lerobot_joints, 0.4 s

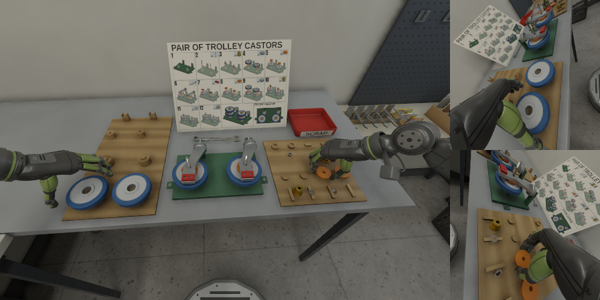R joints 44 74 -48 109 96 -56 -29, 433 -295 20, 1 1 -100, 59 81 2, 37, tips 15 20 124, 24 70 126, 6 72 125, -10 40 62, -21 40 56. L joints 119 101 -120 120 102 -57 -31, 354 364 61, 1 0 -100, -69 72 -1, 96, tips 15 19 119, 21 -113 120, 4 -114 121, -12 -114 117, -28 -111 97. Torso joints 381. Base. Head 0 48. Camera 99 0 490, 67 0 -74, 0 -100 0
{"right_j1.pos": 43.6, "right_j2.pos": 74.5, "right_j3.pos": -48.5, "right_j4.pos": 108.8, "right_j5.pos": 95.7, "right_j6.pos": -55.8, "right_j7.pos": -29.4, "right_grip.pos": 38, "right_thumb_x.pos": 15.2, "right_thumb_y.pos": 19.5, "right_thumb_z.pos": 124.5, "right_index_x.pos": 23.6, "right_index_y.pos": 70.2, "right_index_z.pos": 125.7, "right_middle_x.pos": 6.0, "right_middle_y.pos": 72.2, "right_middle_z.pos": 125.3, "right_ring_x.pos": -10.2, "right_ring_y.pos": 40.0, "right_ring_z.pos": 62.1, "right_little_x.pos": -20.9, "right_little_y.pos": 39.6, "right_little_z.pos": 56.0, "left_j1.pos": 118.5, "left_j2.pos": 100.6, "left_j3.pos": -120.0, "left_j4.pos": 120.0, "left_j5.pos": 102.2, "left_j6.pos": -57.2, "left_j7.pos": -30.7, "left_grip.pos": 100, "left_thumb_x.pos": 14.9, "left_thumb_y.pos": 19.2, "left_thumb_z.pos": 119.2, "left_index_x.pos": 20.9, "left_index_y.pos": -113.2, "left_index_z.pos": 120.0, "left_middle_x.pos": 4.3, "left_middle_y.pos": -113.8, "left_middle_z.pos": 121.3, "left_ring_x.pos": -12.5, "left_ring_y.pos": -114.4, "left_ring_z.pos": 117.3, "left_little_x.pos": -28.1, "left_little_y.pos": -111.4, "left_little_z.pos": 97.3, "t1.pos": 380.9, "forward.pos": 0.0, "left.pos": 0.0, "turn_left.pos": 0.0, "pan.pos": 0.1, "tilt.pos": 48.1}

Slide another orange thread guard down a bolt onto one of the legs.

{"right_j1.pos": 44.5, "right_j2.pos": 74.6, "right_j3.pos": -47.9, "right_j4.pos": 109.1, "right_j5.pos": 96.1, "right_j6.pos": -57.0, "right_j7.pos": -28.8, "right_grip.pos": 23, "right_thumb_x.pos": 16.0, "right_thumb_y.pos": 29.3, "right_thumb_z.pos": 123.3, "right_index_x.pos": 22.9, "right_index_y.pos": 65.5, "right_index_z.pos": 124.9, "right_middle_x.pos": 6.0, "right_middle_y.pos": 66.9, "right_middle_z.pos": 124.1, "right_ring_x.pos": -10.1, "right_ring_y.pos": 41.0, "right_ring_z.pos": 57.6, "right_little_x.pos": -21.4, "right_little_y.pos": 40.8, "right_little_z.pos": 52.8, "left_j1.pos": 118.5, "left_j2.pos": 100.6, "left_j3.pos": -120.0, "left_j4.pos": 120.0, "left_j5.pos": 102.3, "left_j6.pos": -57.2, "left_j7.pos": -30.7, "left_grip.pos": 100, "left_thumb_x.pos": 15.0, "left_thumb_y.pos": 19.5, "left_thumb_z.pos": 119.1, "left_index_x.pos": 20.9, "left_index_y.pos": -113.2, "left_index_z.pos": 120.1, "left_middle_x.pos": 4.3, "left_middle_y.pos": -114.0, "left_middle_z.pos": 121.3, "left_ring_x.pos": -12.5, "left_ring_y.pos": -114.4, "left_ring_z.pos": 117.4, "left_little_x.pos": -28.5, "left_little_y.pos": -111.1, "left_little_z.pos": 97.7, "t1.pos": 380.9, "forward.pos": 0.0, "left.pos": -0.1, "turn_left.pos": 0.0, "pan.pos": 0.2, "tilt.pos": 48.0}
